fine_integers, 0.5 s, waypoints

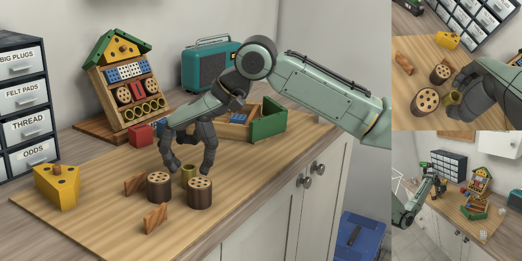R 563 244 62, 0 0 -100, 92 39 0, 44, tips 19 25 149, 31 87 150, 8 88 150, -13 48 80. Base. Camera 61 805 469, 60 -69 -40, -76 -65 0
56301,24386,6204,17353,26187,-57,4360,1929,2464,14858,3117,8715,14980,834,8751,14978,-1329,4801,7984,0,0,0

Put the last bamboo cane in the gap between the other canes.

56295,24370,6239,17347,26189,-32,3091,1938,3103,14860,3117,7948,14982,832,7984,14981,-1331,4801,7995,-9,0,0
